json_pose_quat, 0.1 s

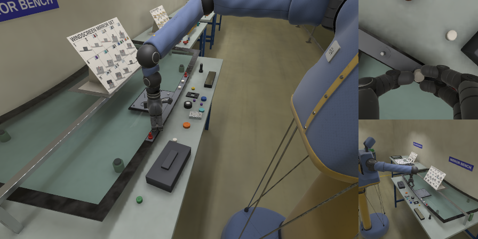R 716 -158 52, 0 1 -100, -40 91 1, 9, tips 0 -18 159, 15 14 160, -15 14 160. Base. Camera 444 540 701, 17 -76 -63, -98 -22 0
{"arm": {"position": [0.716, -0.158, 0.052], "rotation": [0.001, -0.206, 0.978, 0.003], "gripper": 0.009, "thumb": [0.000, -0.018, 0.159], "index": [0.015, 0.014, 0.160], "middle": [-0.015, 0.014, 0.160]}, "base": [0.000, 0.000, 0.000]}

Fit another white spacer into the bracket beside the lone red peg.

{"arm": {"position": [0.715, -0.158, 0.047], "gripper": 0.000, "thumb": [0.000, -0.014, 0.157], "index": [0.015, 0.010, 0.158], "middle": [-0.015, 0.009, 0.158]}}
